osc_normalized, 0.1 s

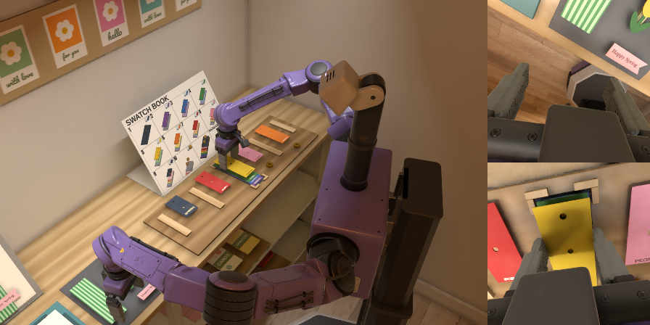R 498 -338 45, 0 0 -100, -33 -95 0, 57. L 544 340 123, 0 0 -100, 0 -100 0, 94. Camera 69 904 1150, 22 -73 -65, -96 -28 0

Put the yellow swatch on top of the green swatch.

[0.000, 0.000, 0.000, 0.000, 0.000, 0.000, 0.00, 0.000, 0.000, 0.000, 0.000, 0.000, 0.000, -1.00]
